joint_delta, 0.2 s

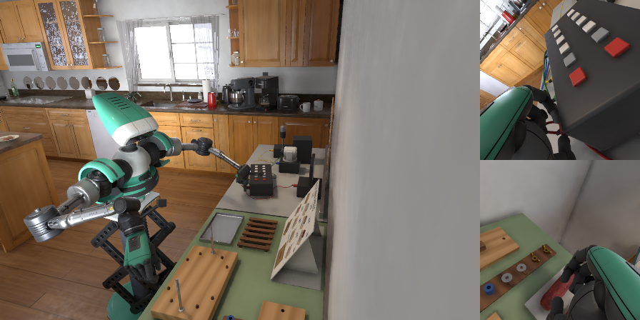R joints 81 87 -57 99 59 -81 82, 518 -536 273, 31 14 -94, 42 -91 0, 11, tips 17 28 106, 17 66 108, 6 44 74, -10 40 66, -22 40 59. L joints 73 60 -81 89 50 -114 133, 456 453 38, -11 11 -99, 32 -94 -14, 10, tips 20 -29 106, 20 -64 109, 6 -45 62, -10 -43 56, -22 -42 51. Torso joints 253. Base. Camera 972 -1087 899, -30 87 -38, 95 32 -3

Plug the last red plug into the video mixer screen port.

R500501500501501500500499t500500500i500500500m500500500r500500500l500500499 L504561525602516492516509t498508501i499491499m500501504r500502504l500501503
